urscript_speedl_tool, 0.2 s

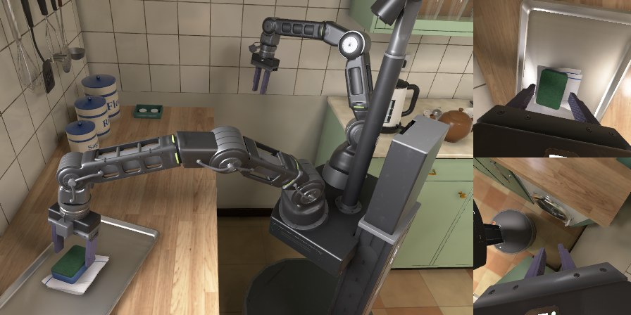R 130 649 1422, -13 98 -12, -74 -1 67, 30. L -372 755 610, -18 98 -6, 94 15 -32, 80. Camera 824, 3 58 82, 100 -5 0

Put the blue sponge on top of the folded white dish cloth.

speedl(in_tool([0.000, 0.000, 0.000, 0.00, 0.00, 0.00]), a=5) # right
rq_move(186) # right
speedl(in_tool([0.035, 0.044, -0.144, 0.00, 0.00, 0.00]), a=5) # left
rq_move(1) # left
